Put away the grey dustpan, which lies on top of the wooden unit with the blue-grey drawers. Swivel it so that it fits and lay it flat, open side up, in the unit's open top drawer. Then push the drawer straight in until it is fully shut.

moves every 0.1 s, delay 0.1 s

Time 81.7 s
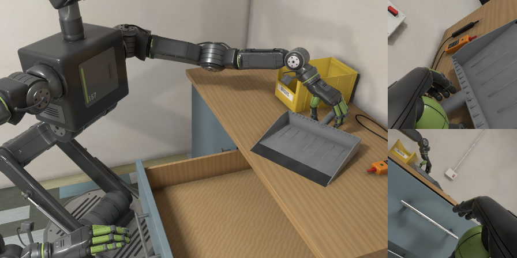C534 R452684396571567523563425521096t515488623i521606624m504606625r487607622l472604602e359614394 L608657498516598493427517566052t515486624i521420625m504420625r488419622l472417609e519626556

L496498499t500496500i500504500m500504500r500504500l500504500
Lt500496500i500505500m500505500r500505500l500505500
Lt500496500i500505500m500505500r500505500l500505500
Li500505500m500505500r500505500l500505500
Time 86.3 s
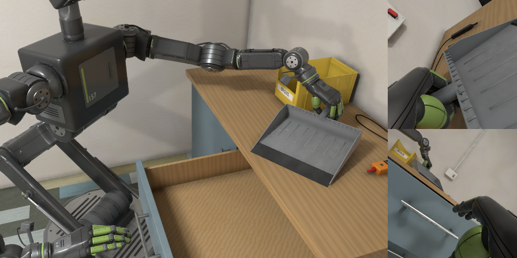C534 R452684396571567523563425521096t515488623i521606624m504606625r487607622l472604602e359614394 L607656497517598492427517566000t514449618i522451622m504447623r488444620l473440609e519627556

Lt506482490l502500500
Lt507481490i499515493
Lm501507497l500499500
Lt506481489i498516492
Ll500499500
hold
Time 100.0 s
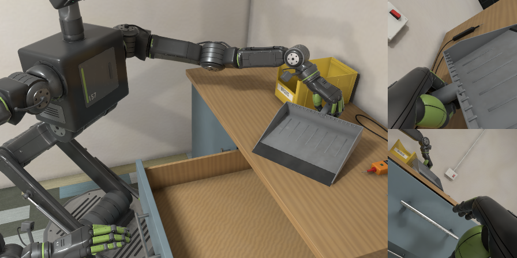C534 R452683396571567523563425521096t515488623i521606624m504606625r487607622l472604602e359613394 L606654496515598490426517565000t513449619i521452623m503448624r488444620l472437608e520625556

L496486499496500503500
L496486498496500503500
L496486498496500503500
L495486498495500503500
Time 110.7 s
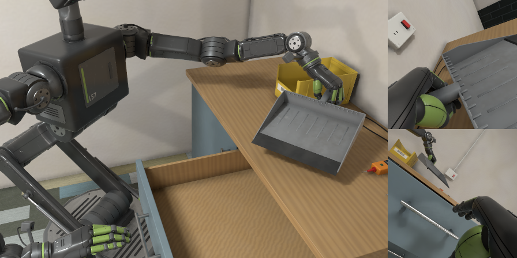C534 R452683396571567523563425521096t515488623i521606624m504606625r487607622l472604602e359613394 L602642493506598479425518563000t513449619i521452623m503448624r488444620l474437609e520621555

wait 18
Ll501500500
hold
hold
Ll500499500
hold
hold
hold
hold
hold
L497498500e501500505
L495498499499499500500
L493498499499498501500
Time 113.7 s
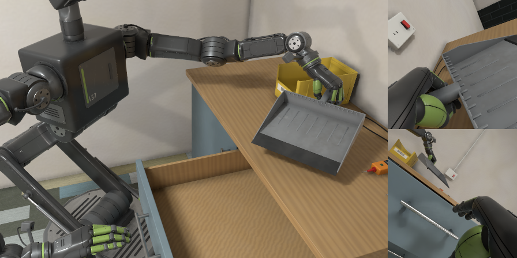C534 R452684396571567523563425521096t515488623i521606624m504606625r487607622l472604602e359613394 L602642492506598479425518563000t513449619i521452623m503448624r488444620l474436609e520621556

L491496497498497501500
L489500496499497501500l499499500
L487500494499496500500
L483498493499495500500
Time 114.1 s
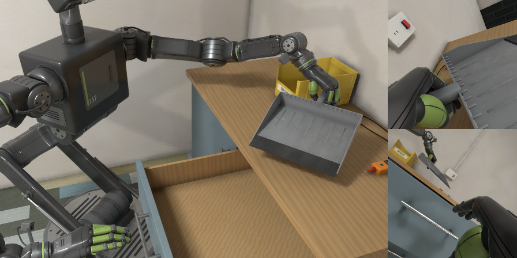C534 R452683396571567523563425521096t515488623i521606624m504606625r487607622l472604602e359613394 L598643491506598479422518560000t513449619i521452623m503448624r488444620l474436609e520624560

L480499492499495501500l501500500
L477499490499494501500
L476499488499493501500
L474499487498493501500
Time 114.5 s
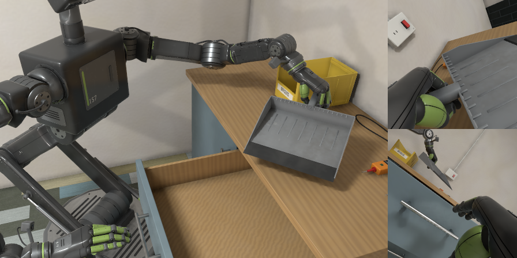C534 R452683396571567523563425521096t515488623i521606624m504606625r487607622l472604602e359613394 L590643487509597479417519553000t513449619i521452623m503448624r488444620l474435609e520628564

L472500486498492501500
L472500486499492501500
L471499484499492501500
L471500485499492501500
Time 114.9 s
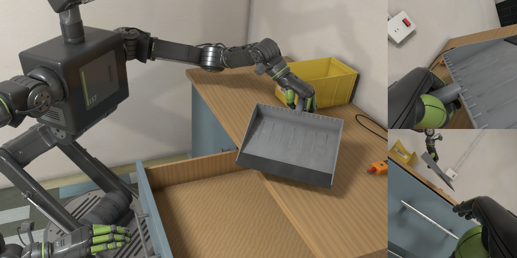C534 R452683396571567523563425521096t515488623i521606624m504606625r487607622l472604602e359613394 L579643480511597479412519543000t513449619i521452623m503448624r488444620l474435609e519631564

L472501486499492501500
L472501486498492501500
L471501485498492501500
L471500485499492500500
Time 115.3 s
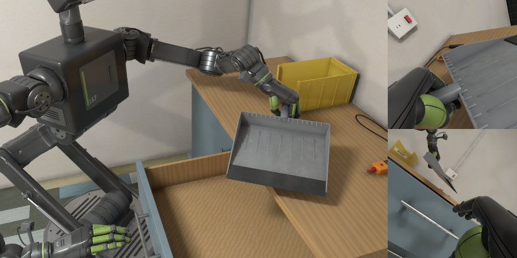C534 R452683396571567523563425521096t515488623i521606624m504606625r487607622l472604602e359613394 L566644473513597480407519531000t513449619i521452623m503448624r488444620l474435609e519633559

L471501485499492500500
L471501486499492501500
L472501487499492501500
L473501486499492501500
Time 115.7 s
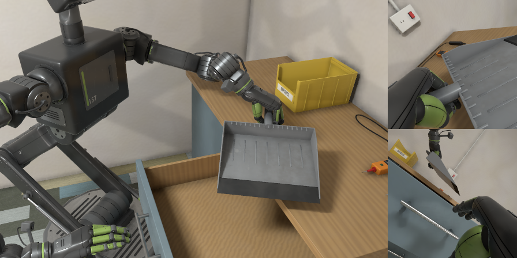C534 R452683396571567523563425521096t515488623i521606624m504606625r487607622l472604602e359613394 L554645466515597481404519519000t513449619i521452623m503448624r488444620l474435609e517635551

L473502485499492501500
L473502486499492500500e492494478
L473504487499492500500e495487482
L473504486498492500500e496483481
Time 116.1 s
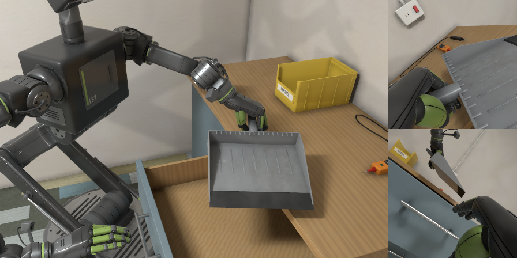C534 R452683396571567523563425521096t515488623i521606624m504606625r487607622l472604602e359613394 L542647460517597482402519507000t513449619i521452623m503448624r488444620l474435609e515635541

L473506485499492501500e495484478
L473504485499492500500e494482476
L473506486499492500500e493483477
L474506488498493500500e491486477
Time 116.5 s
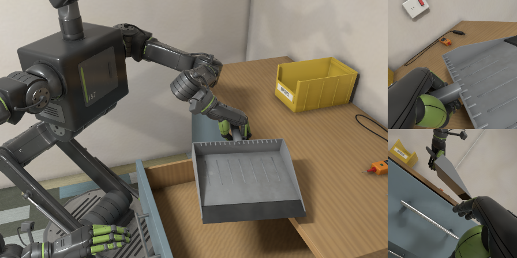C534 R452684396571567523563425521096t515488623i521606624m504606625r487607622l472604602e359613394 L530650453519597484402519494000t513449619i521452623m503448624r488444620l474435609e513627532

R500498501 L476505489498493501500e490489478
L478505490499494501500e489490479
L480504491499495500500e489490480
L483503492499496500500e490489483
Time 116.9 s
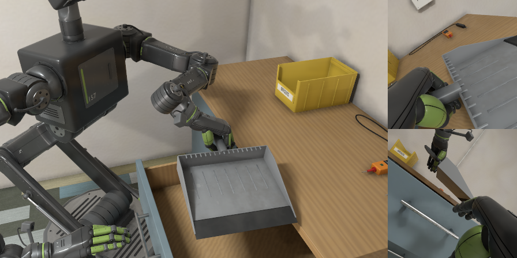C534 R452684396571567523563425521096t515488623i521606624m504606625r487607622l472604602e359614394 L520654447521597485403518484000t513449619i521452623m503448624r488444620l474435609e508622523

L487504494499496500500e491491486
L490501496499497500500
L491501498499498500500e494494491
L493501498499498500500
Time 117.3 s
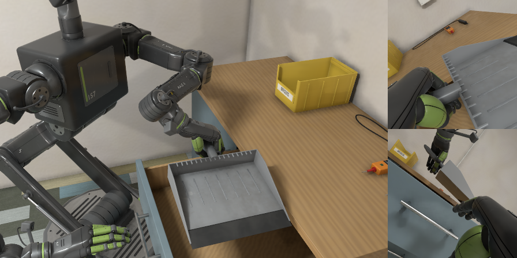C534 R452683396571567523563425521096t515488623i521606624m504606625r487607622l472604602e359613394 L514655444522597486404518478000t513449619i521452623m503448624r488444620l474435609e505619517

L495499498e496493494
hold
L499498501
hold
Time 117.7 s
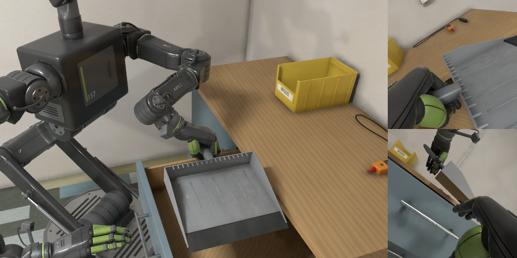C534 R452684396571567523563425521096t515488623i521606624m504606625r487607622l472604602e359614394 L512656443522597487405518476000t513449619i521452623m503448624r488444620l474435609e503616515

hold
hold
L500498501499499499500
hold
hold
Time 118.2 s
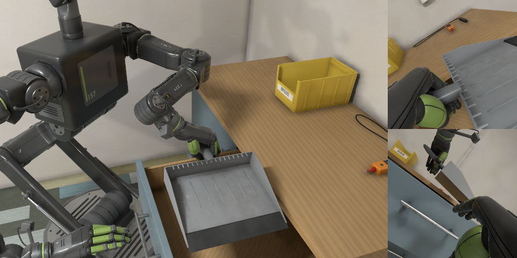C534 R452684396571567523563425521096t515488623i521606624m504606625r487607622l472604602e359613394 L512656443522597487405518476000t513449619i521452623m503448624r488444620l474435609e503616515

hold
hold
hold
hold
hold
hold
hold
hold
Ll499500500
hold
hold
Ll501500500
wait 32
Ll501500500
hold
hold
hold
hold
hold
hold
hold
hold
hold
hold
hold
hold
Ll500499500
hold
hold
hold
hold
hold
hold
hold
hold
hold
hold
L499499501
L499501501e500496499
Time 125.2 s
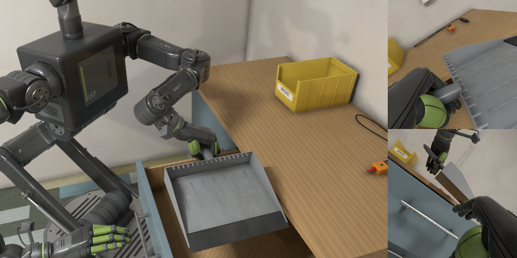C534 R452684396571567523563425521096t515488623i521606624m504606625r487607622l472604602e359613394 L512656443522597487405519475000t513449619i521452623m503448624r488444620l474434609e503616515

L499503501
L499504502e500496499
L499505501
L500508501
